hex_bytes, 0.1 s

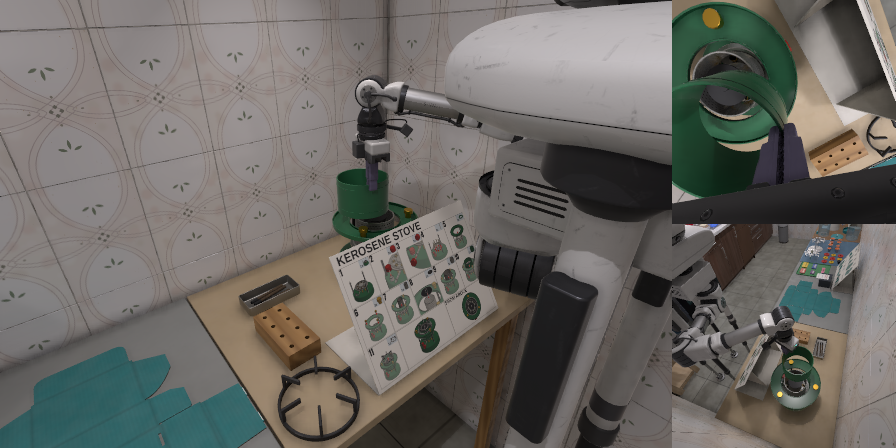R 74 350 893, 0 100 0, 30 0 -96, 3. Base. Camera 671, -2 45 89, 100 5 0

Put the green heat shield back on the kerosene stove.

88A7E18027F580076BFFE800800800
